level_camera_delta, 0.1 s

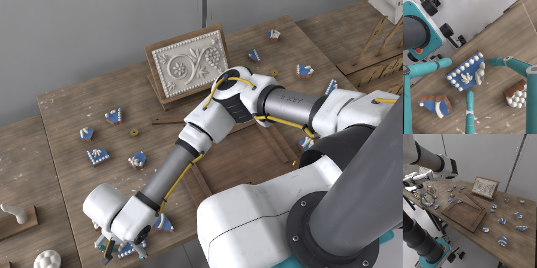R -196 981 270, 0 100 0, -74 -1 67, 78, tips 0 -46 199, 40 23 199, -40 23 199. Base. Camera 997, 0 84 55, 100 0 0

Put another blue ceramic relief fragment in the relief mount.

R500500500500500500491t500505500i496498500m504498500 B500500500
